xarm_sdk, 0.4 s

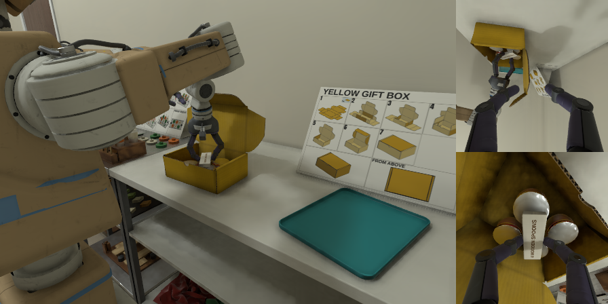R 486 -1 866, 19 16 -97, -65 76 0, 32, tips 0 -22 145, 0 26 147. L 564 216 1014, 15 -85 -51, 98 21 -6, 43, tips 0 30 146, 0 -30 147. Base. Camera -102 -608 1178, 71 62 -33, 65 -76 -3
right.set_servo_cartesian([485.8, -1.3, 866.4, -179.9, 14.7, -139.4])
right.set_gripper_position(214)
right.move_thumb(0.0, -22.4, 145.5)
right.move_index(0.0, 25.9, 146.9)
left.set_servo_cartesian([563.5, 215.9, 1014.3, -173.2, 59.1, 108.0])
left.set_gripper_position(290)
left.move_thumb(0.0, 30.1, 146.1)
left.move_index(0.0, -29.5, 146.9)
base.move(0.0, 0.0, 0.0)

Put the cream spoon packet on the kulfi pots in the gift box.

right.set_servo_cartesian([485.9, -1.3, 866.4, -179.8, 14.7, -139.4])
right.set_gripper_position(317)
right.move_thumb(0.0, -31.9, 145.4)
right.move_index(0.0, 31.4, 146.9)
left.set_servo_cartesian([563.4, 216.0, 1014.4, -173.2, 59.1, 108.0])
left.set_gripper_position(289)
left.move_thumb(0.0, 30.3, 146.1)
left.move_index(0.0, -29.8, 146.9)
